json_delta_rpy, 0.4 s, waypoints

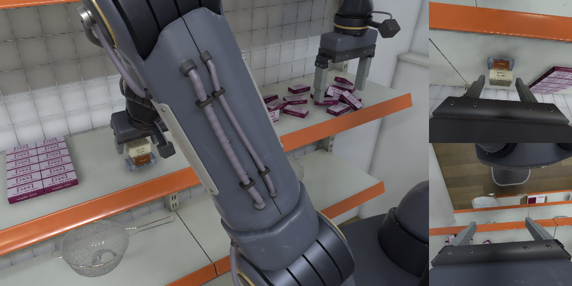R 324 -152 1131, 0 0 -100, 0 100 0, 110. L 512 244 1029, 60 0 -80, 0 100 0, 69. Camera -144 422 1422, 74 -42 -52, -50 -86 -2

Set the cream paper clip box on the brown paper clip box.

{"right": {"position": {"x": 0.2, "y": 0.0, "z": 0.0}}, "left": {"position": {"x": -8.4, "y": -0.6, "z": 11.1}, "rotation": {"roll": 0.1, "pitch": 0.0, "yaw": 0.0}, "grip": 1.00}}
